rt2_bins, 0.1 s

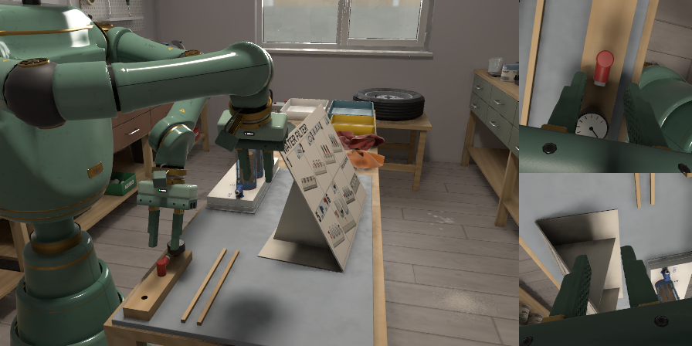R 595 -152 252, 0 34 -94, -100 0 0, 30. L 403 -169 91, 0 -34 -94, -100 0 0, 36. Base. Camera 773 -875 539, -22 91 -36, 97 23 0

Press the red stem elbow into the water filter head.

0 128 128 128 128 128 128 185 129 123 123 128 128 130 171 128 128 128
